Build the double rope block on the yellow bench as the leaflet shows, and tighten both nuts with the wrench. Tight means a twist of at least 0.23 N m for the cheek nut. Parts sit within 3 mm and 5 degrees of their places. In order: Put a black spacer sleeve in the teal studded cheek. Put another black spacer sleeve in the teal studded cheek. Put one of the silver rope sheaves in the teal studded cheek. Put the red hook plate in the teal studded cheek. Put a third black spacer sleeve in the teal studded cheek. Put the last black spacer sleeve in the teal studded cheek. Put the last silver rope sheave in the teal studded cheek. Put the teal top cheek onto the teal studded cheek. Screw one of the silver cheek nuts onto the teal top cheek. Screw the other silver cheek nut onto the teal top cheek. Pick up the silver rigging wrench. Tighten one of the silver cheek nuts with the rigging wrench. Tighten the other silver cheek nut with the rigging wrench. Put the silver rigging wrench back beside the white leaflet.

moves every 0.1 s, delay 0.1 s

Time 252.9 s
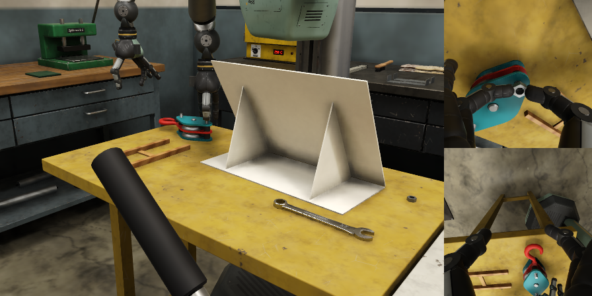C519 R423567614500600500568500573072t500454645i523603629m500544647r477602629e438467680 L489587567500599490497490401012t500518629i523417643m500488631r477408638e490478512

L501501500
hold
L501501499
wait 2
L501501500500503500500
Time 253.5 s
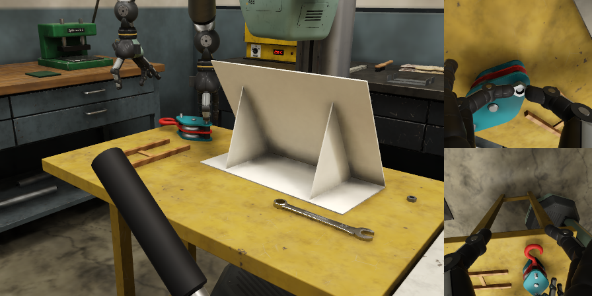C519 R423567614500600500568500573072t500454645i523603629m500544647r477602629e438467680 L489587567500599490497490401012t500517628i523417643m500488630r477408638e490478512

L501501500500508500500
L501501500500512500500
L501501499500515500500
L502501499500517500500
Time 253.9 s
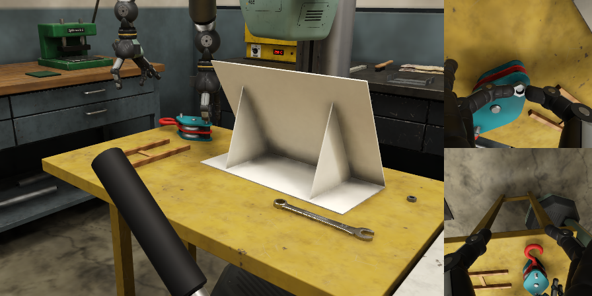C519 R423567614500600500568500573072t500454645i523603629m500544647r477602629e438467680 L489587567499599489487489401012t500517628i523417643m500488630r477408638e489478512

L502501499500517500500
L502501499501517500500
L502501500501517500500e500495501
L501501500500517500500
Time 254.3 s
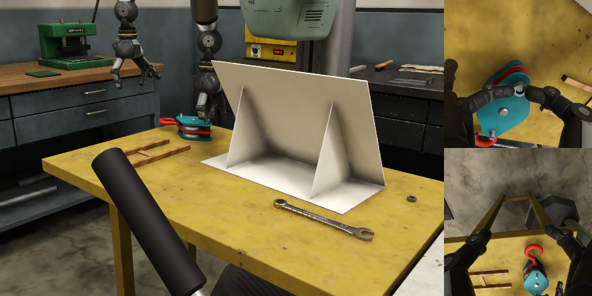C519 R423567614500600500568500573072t500454645i523603629m500544647r477602629e438467680 L489587567496599490462490408012t500517628i523417643m500488630r477408638e490476512

L501501500500518500500
L501501499500517500500
L501501499500517500500
L501501499500518500500
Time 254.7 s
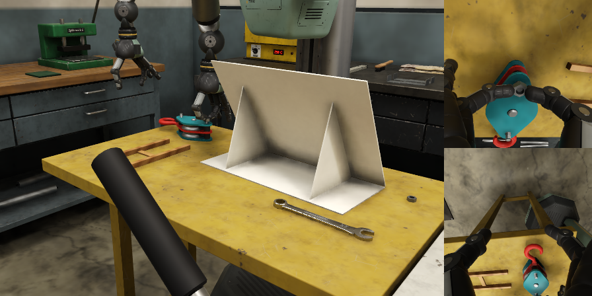C519 R423567614500600500568500573072t500454645i523603629m500544647r477602629e438466679 L489588567494599492439490421012t500517628i523417643m500488630r477408638e489474513

L501501499500517500500
L501501499500517500500
L501501499500517500500
L502501499500517500500
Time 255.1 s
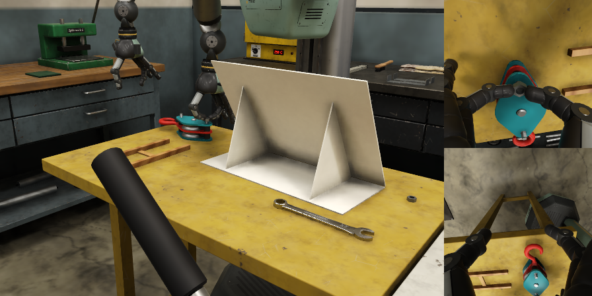C519 R423567614500600500568500573072t500454645i523603629m500544647r477602629e438466679 L490588567492599493421490440012t500517628i523417643m500488630r477408638e490473512

L502501499501517500500
L502501499501517500500
L502501499500517500500e501496499
L502501499500517500500
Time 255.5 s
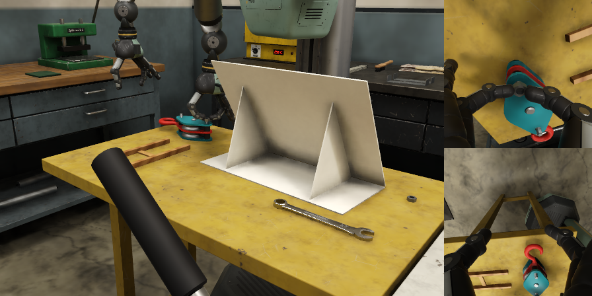C519 R423567614500600500568500573072t500454645i523603629m500544647r477602629e438466679 L490588567491599496408490462012t500517628i523417643m500488630r477408638e490471510

L502501499500518500500
L502501499500518500500t500497501m500506497
L501501499500516500500
L501501499500513500500
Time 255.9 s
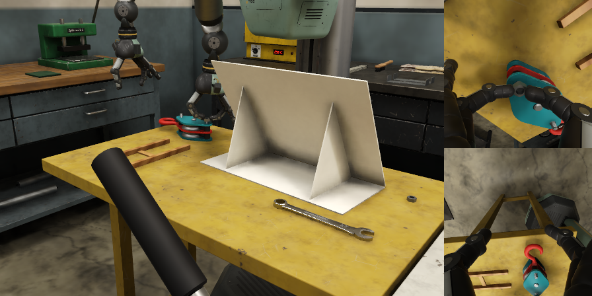C519 R423567614500600500568500573072t500454645i523603629m500544647r477602629e438466680 L490588567490599499401490487012t500517628i523417643m500488630r477408638e491470510

L501501500500510500500
hold
L501501500500502500500
hold
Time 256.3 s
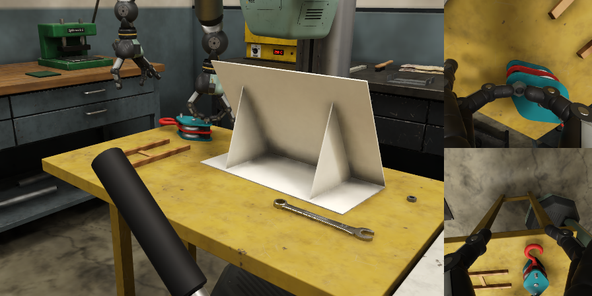C519 R423567614500600500568500573072t500454645i523603629m500544647r477602629e438466680 L490587567489599500401489502012t500517628i523417643m500488631r477408638e491469509

hold
L502501500500503500500
L502501499500508500500
L502501499500513500500
